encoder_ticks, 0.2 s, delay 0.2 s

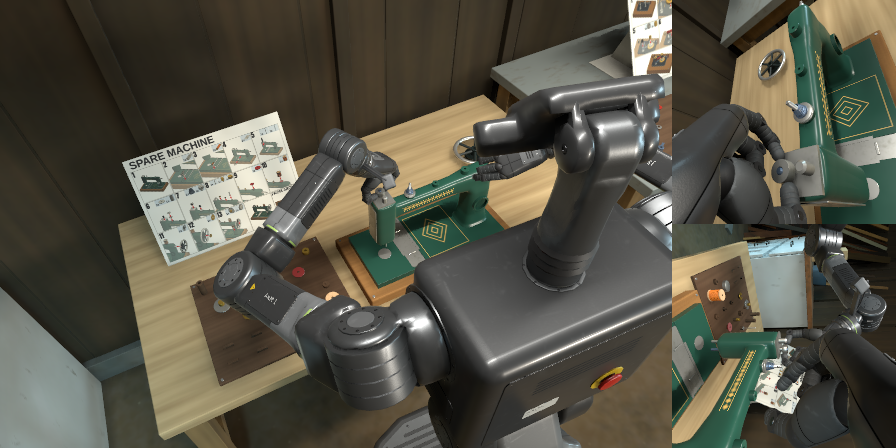R joints 8 62 -7 122 -74 53 85, 400 -213 281, 66 32 -68, -27 94 19, 10, tips 15 29 124, 15 64 125, 6 43 75, -10 40 66, -22 39 59. L joints 60 23 -58 97 62 -74 -6, 480 0 237, 7 5 -100, -41 91 2, 14, tips 18 -26 107, 18 -64 109, 6 -45 62, -10 -43 56, -22 -42 51. Torso joints 371. Base. Camera -245 318 1036, 64 -18 -75, -36 -93 -8
2137,2758,1971,3433,1211,2649,3020,10,15,29,124,15,64,125,6,43,75,-10,40,66,-22,39,59,2736,2313,1383,3154,2756,1211,1980,14,18,-26,107,18,-64,109,6,-45,62,-10,-43,56,-22,-42,51,371,0,0,2048

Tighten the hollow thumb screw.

2137,2758,1972,3433,1211,2649,3020,10,15,30,124,15,65,126,6,43,75,-10,40,65,-22,39,59,2731,2310,1404,3124,2808,1211,1963,12,17,-28,106,18,-65,108,6,-43,72,-10,-41,64,-21,-39,58,371,0,0,2048
